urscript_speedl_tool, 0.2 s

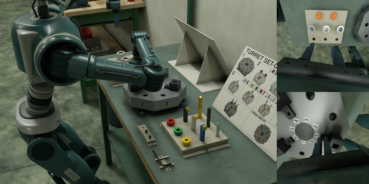R -14 690 1373, 0 100 0, -65 0 -76, 8. L -134 516 1723, 0 100 0, 12 0 -99, 54. Base. Camera 798, -2 47 88, 100 4 0

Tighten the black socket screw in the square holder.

speedl(in_tool([-0.001, -0.001, 0.001, 0.00, 0.00, 1.21]), a=5) # right
rq_move(255) # right
speedl(in_tool([0.000, 0.000, 0.000, 0.00, 0.00, 0.00]), a=5) # left
rq_move(131) # left
set_base([0.000, 0.000, 0.00])
